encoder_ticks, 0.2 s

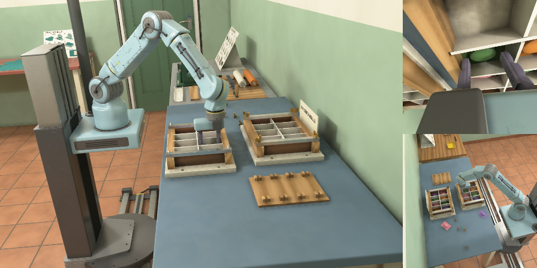R joints 33 45 -10 91 -4 53 29, 497 -355 57, -1 0 -100, -100 -1 1, 50. Torso joints 531. Base. Camera 404 -1569 603, 3 92 -39, 100 -6 -7
2420,2558,1933,3089,2003,2646,2376,50,531,0,0,2048

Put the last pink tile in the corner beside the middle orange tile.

2412,2520,1927,3074,1975,2708,2375,50,531,0,0,2048
